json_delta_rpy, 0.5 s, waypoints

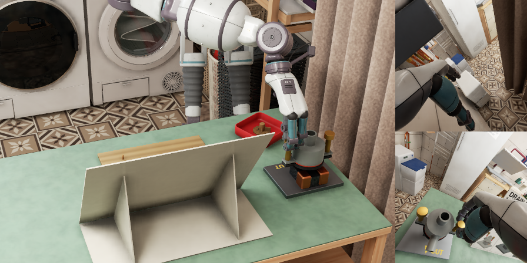R 879 45 139, 0 1 -100, 100 7 0, 16, tips 20 40 153, 34 77 155, 8 77 154. L 572 775 199, 0 0 -100, -100 0 0, 119, tips 21 13 152, 30 -130 154, 6 -130 154. Camera 2231 -368 1035, -84 11 -53, 12 99 2

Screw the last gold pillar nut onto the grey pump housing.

{"right": {"position": {"x": 1.6, "y": 0.7, "z": 0.8}, "rotation": {"roll": -0.6, "pitch": -0.4, "yaw": -53.3}, "grip": 0.01, "thumb": {"thumb_x": 5.0, "thumb_y": 23.2, "thumb_z": -8.1}, "index": {"index_x": -2.0, "index_y": -13.0, "index_z": -4.0}, "middle": {"middle_x": 0.2, "middle_y": -8.9, "middle_z": -4.0}}, "left": {"position": {"x": 0.0, "y": 0.4, "z": -0.1}}}
